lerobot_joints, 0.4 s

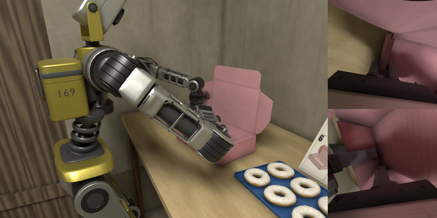R joints 44 27 -70 95 -117 47 -122, 439 39 18, 19 66 -72, 3 -74 -67, 0. L joints 76 18 -96 78 77 -76 64, 487 60 34, 4 0 -100, 3 -100 0, 20. Torso joints 426. Base. Camera -119 -773 477, 43 84 -32, 88 -47 -5
{"right_j1.pos": 44.2, "right_j2.pos": 27.3, "right_j3.pos": -70.3, "right_j4.pos": 94.7, "right_j5.pos": -117.2, "right_j6.pos": 46.6, "right_j7.pos": -121.8, "right_grip.pos": 0, "left_j1.pos": 76.4, "left_j2.pos": 18.3, "left_j3.pos": -96.2, "left_j4.pos": 78.2, "left_j5.pos": 77.3, "left_j6.pos": -76.4, "left_j7.pos": 64.2, "left_grip.pos": 18, "t1.pos": 425.7, "forward.pos": 0.0, "left.pos": 0.0, "turn_left.pos": 0.0}

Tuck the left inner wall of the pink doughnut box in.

{"right_j1.pos": 44.1, "right_j2.pos": 27.1, "right_j3.pos": -70.5, "right_j4.pos": 94.3, "right_j5.pos": -117.3, "right_j6.pos": 46.5, "right_j7.pos": -121.9, "right_grip.pos": 0, "left_j1.pos": 81.6, "left_j2.pos": 19.7, "left_j3.pos": -93.1, "left_j4.pos": 82.3, "left_j5.pos": 80.9, "left_j6.pos": -82.6, "left_j7.pos": 65.5, "left_grip.pos": 18, "t1.pos": 425.6, "forward.pos": 0.1, "left.pos": 0.0, "turn_left.pos": 0.0}
